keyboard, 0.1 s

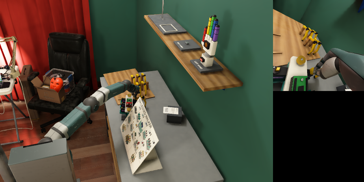R -2 1141 1526, 6 99 9, 58 -11 81, 0, tips 14 41 124, 18 50 125, 6 44 68. Base. Camera 1258, 0 58 81, 100 0 0

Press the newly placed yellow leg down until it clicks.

> f4
